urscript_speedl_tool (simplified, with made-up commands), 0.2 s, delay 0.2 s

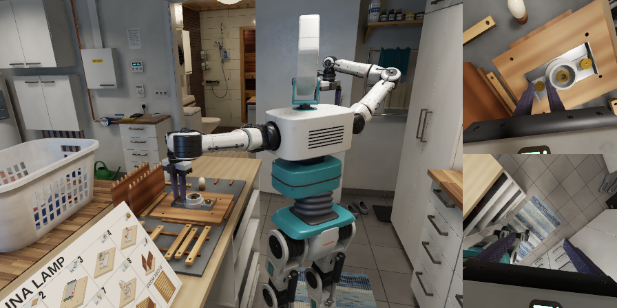R 511 327 1601, 0 100 0, 91 0 42, 128. L -243 584 1144, 0 100 0, 84 0 -54, 31. Base. Camera 647, -1 33 94, 100 3 0

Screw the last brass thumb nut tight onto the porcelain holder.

right: speedl(in_tool([0.000, 0.000, 0.000, 0.00, 0.00, 0.00]), a=5)
right: rq_move(0)
left: speedl(in_tool([0.000, 0.000, 0.000, 0.00, 0.00, 0.00]), a=5)
left: rq_move(226)
set_base([0.000, 0.000, 0.00])
